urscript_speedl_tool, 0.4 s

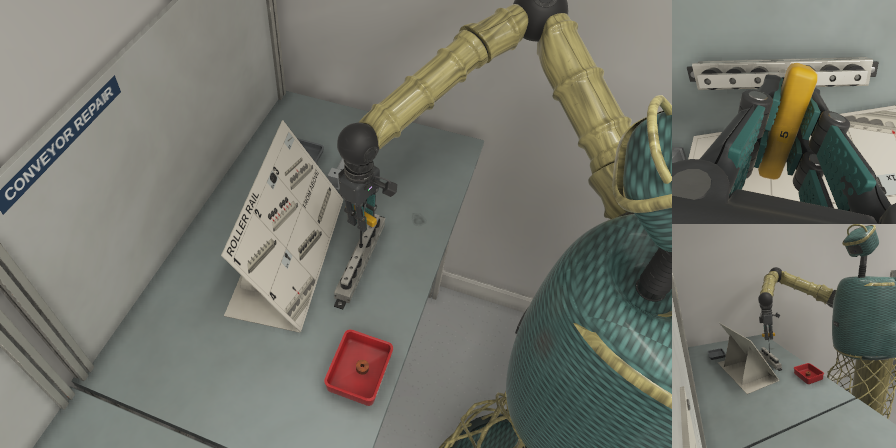R 34 1095 891, 3 100 -3, -65 0 -76, 16. Base. Camera 2128, -2 78 62, 100 2 0

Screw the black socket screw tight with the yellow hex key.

speedl(in_tool([0.001, -0.002, 0.001, 0.05, 0.00, -1.82]), a=5)
rq_move(254)
set_base([0.000, 0.000, 0.000])
